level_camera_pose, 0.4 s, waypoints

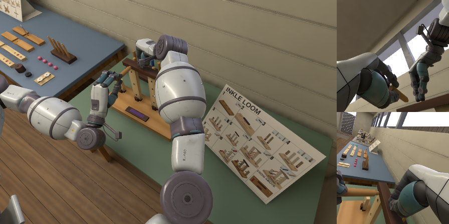R -133 552 661, -30 94 19, -41 -30 86, 0, tips 19 56 151, 25 66 156, 9 56 79. L -221 543 558, 35 16 92, 13 97 -21, 6, tips 23 -46 153, 34 -73 154, 9 -72 154. Base. Camera 1637, -2 81 59, 100 3 0
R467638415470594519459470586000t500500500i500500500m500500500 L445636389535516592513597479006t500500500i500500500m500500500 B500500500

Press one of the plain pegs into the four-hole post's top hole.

R467643417471594518459470586000t505522490i505470486 L457653382552503585502600495000t500484495i498507497m499509496
